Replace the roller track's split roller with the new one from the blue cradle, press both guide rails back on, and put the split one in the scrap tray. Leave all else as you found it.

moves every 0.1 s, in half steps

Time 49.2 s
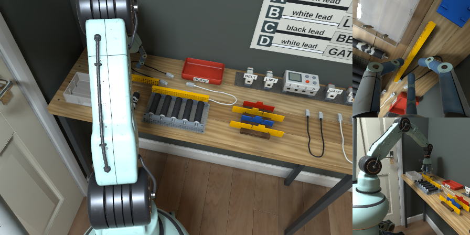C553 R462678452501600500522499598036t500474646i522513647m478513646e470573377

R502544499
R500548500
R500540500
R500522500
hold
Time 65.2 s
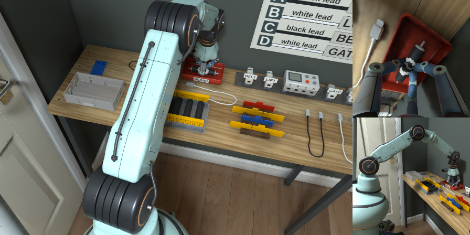C553 R533690466503599514522486596017t500475647i508509642m492509642e501589386

hold
hold
Ri495494496m504494497
Rt500508496i501497499m499497499
Rt500500499i511503503m489503503
Rt500493500i518507504m482507504
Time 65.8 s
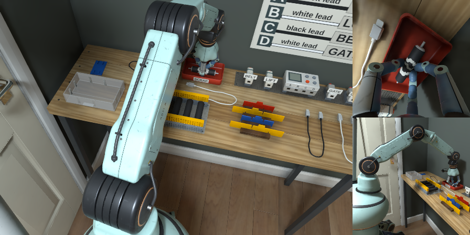C553 R533691466503599514522485596023t500475646i511511643m488511643e501589386

Rt500492501i520507505m481507505
Rt500493501i516505503m485505503
Rt500494501i507501501m494501501
Rt500495501i501500500m499500500
R500500500t500495501
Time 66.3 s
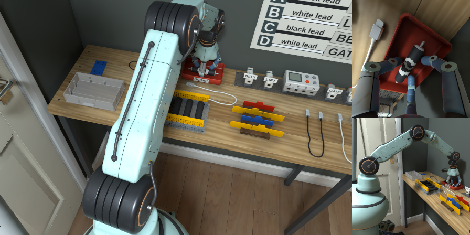C553 R533691466503599514522486596049t500468646i529516647m471516647e501589386

R500486500
R500472500
R500458500t500501500
R499448498t500503500
R498436494
